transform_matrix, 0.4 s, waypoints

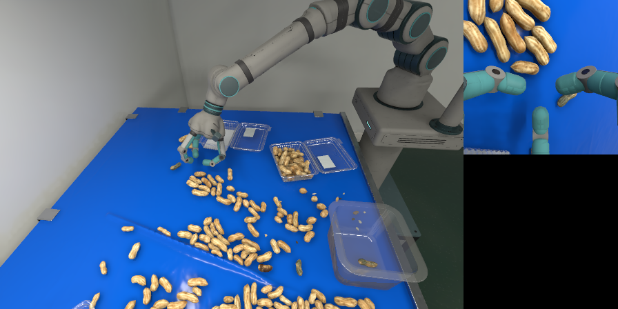R 766 376 851, 32 36 -88, 95 -14 29, 40, tips 0 -30 161, 26 15 161, -26 14 161. Camera 541 916 1384, 14 -73 -67, -99 -14 -5
matrix: 0.022 0.947 0.321 0.766 0.924 -0.142 0.356 0.376 0.383 0.288 -0.878 0.851; gripper: 0.040; thumb: 0.000 -0.030 0.161; index: 0.026 0.015 0.161; middle: -0.026 0.014 0.161

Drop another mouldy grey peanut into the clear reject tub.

matrix: 0.042 0.937 0.348 0.837 0.899 -0.187 0.396 0.347 0.436 0.296 -0.850 0.834; middle: -0.025 0.014 0.160
